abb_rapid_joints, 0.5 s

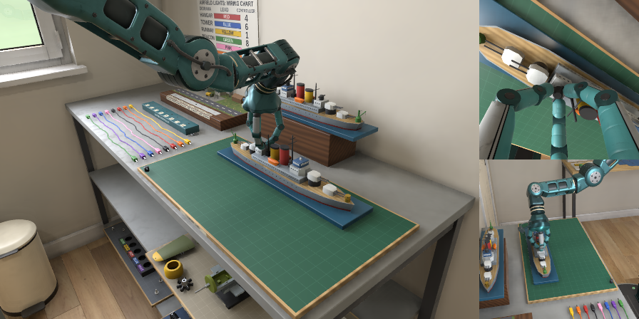R joints -10 44 45 40 -85 95, 592 163 94, 0 0 -100, 5 -100 0, 15, tips 0 -17 153, 13 8 152, -12 7 152. Torso joints 771. Base. Camera 57 -527 491, 49 74 -46, 82 -57 -5
MoveAbsJ [-10.1,43.9,45.1,39.9,-84.5,94.8], vmax, fine, tool0;
g_MoveTo 14.8;
Set_thumb [0.0,-17.4,152.7];
Set_index [13.3,7.7,152.1];
Set_middle [-12.4,7.1,152.2];
Set_torso [771.0];
Set_base [0.0,0.0,0.0];

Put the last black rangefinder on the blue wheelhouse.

MoveAbsJ [-10.2,43.7,46.7,39.8,-85.5,95.8], vmax, fine, tool0;
g_MoveTo 23.9;
Set_thumb [0.0,-19.9,152.7];
Set_index [16.9,9.7,152.1];
Set_middle [-17.1,9.5,152.2];
